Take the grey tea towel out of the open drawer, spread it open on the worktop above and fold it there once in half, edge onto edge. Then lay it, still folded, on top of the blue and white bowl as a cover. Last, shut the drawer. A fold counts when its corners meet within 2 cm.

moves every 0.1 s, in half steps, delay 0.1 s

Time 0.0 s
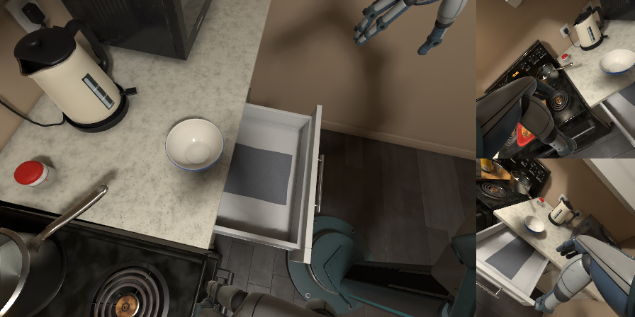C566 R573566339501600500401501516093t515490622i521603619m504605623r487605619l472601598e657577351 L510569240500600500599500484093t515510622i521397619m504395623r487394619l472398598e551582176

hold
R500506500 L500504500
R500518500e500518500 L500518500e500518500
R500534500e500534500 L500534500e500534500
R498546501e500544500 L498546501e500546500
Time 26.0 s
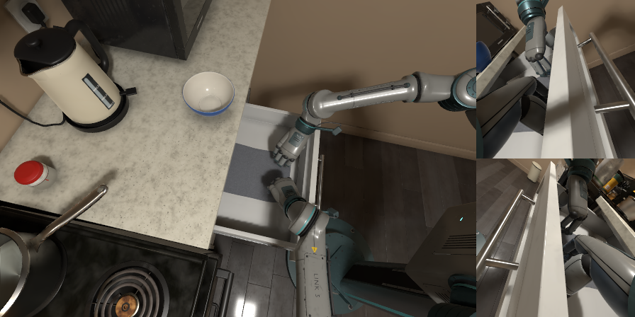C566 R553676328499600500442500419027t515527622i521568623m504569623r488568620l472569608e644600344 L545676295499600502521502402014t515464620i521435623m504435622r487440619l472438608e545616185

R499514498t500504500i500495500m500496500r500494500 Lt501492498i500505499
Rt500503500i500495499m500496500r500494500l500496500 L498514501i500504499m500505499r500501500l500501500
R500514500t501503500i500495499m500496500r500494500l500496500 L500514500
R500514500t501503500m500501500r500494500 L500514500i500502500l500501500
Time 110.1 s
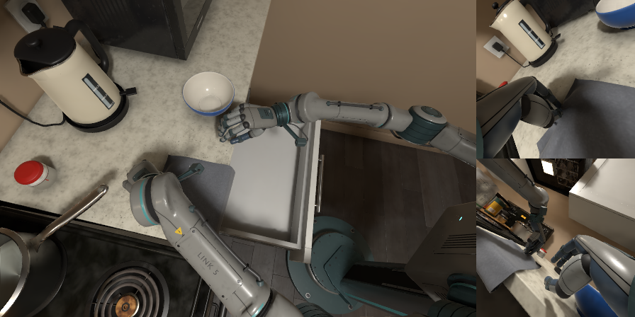C566 R501631324426564478439423482030t516525622i521570623m504570623r488571619l472573608e635627336 L456639292500600500575500434000t516454621i521439622m504453623r487451619l472449606e537605219

L524492495
L526498494
L520500496
L512500497e501508487
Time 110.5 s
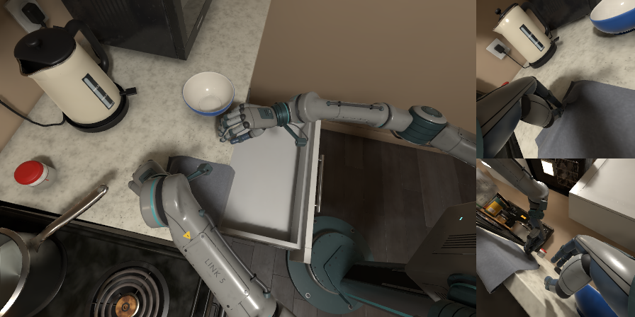C566 R501631324426564478439423482030t516525622i521570623m504570623r488571619l472573608e635627336 L460637291500600500575500434000t516453621i521439622m504453622r487451619l472449606e537605213

hold
hold
L500500500
hold
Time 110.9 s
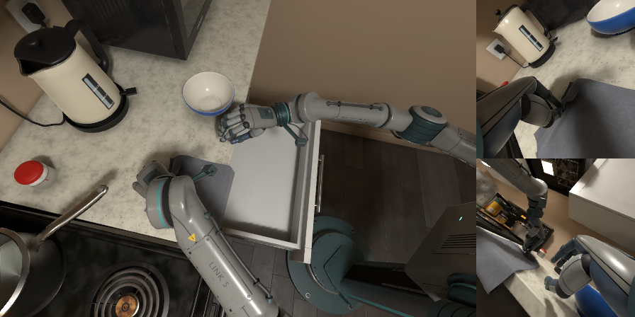C566 R501631324426564478439423482030t516525622i521570623m504570623r488571619l472573608e635627336 L462637290500600500575500434000t516453621i521439622m504453622r487451619l472449606e537606212

hold
R490500485500504500500 L500504500
R478500468501510502500 L500506500
R466500447500516504500 L499510498
R459500435499520507500 L499512498
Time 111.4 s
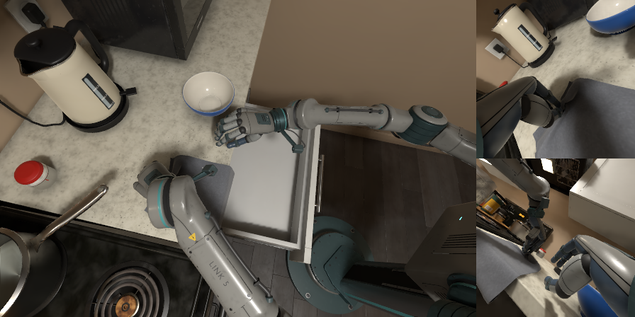C566 R496631318424563483439422486030t516525622i521570623m504570623r488571619l472573608e632624334 L462638290500600500575500434000t516453621i521439622m504453622r487451619l472449606e537606212

R457500431499522507500 L498512501
R458502433500520506500e460446447 L500510500
R465502439500514504500 L500508500
R469506439
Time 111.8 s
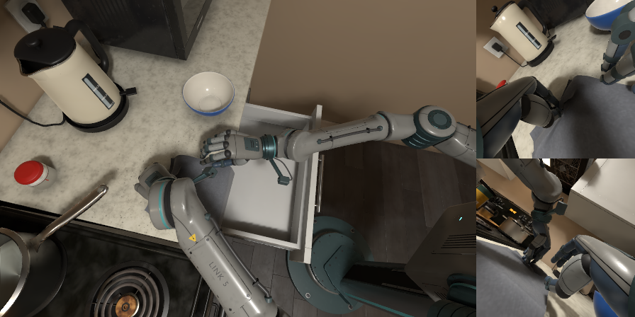C566 R488631303420559493441419495030t516525622i521570623m504570623r488571619l472573608e624615324 L462640290500600500575500434000t516453621i521439622m504454622r487451619l472449606e537607212

R474510446
R477514453
R486518469
R493522483
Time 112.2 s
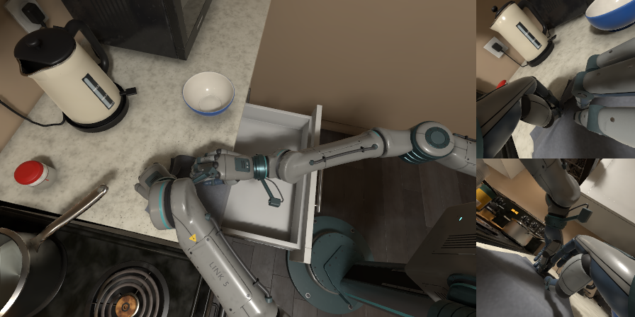C566 R483634293420559493441419496030t516525622i521570623m504570623r488571619l472573608e620616314 L462640290500600500575500434000t516453621i521439622m504454622r487451619l472449606e537607212

R500516496
R504510499
R511504500
R517502500
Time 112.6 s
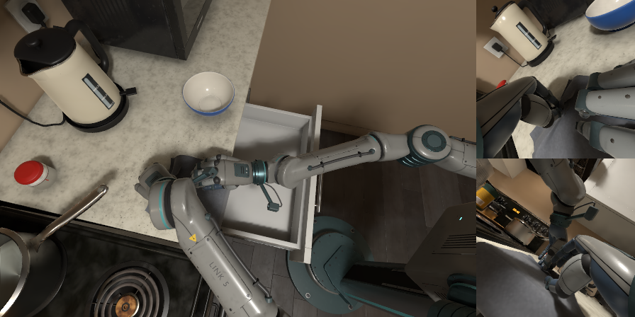C566 R484636292419559493441419496029t516526622i521570623m504570623r488571619l472573608e620617315 L462640290500600500575500434000t516453621i521439622m504454622r487451619l472449606e537607212

R520500501t499499500
R519502499500500500500t499498500
R515502500
R511502500
